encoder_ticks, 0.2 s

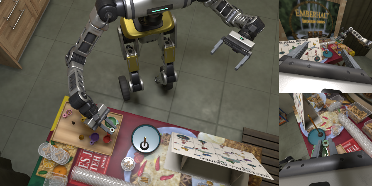R joints 18 41 6 98 -109 79 -35, 515 -329 939, 56 48 -68, 65 -76 0, 20. L joints 6 41 21 130 -78 65 -36, 398 200 1128, 52 -84 -13, -85 -51 -13, 110. Torso joints 413. Camera 821 -287 2070, -36 10 -93, 26 97 0
2248,2517,2116,3165,803,2949,1647,20,2115,2516,2287,3527,1161,2785,1637,110,413

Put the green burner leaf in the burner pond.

2344,2476,2041,3141,793,2980,1649,0,2113,2514,2288,3527,1161,2785,1634,110,414
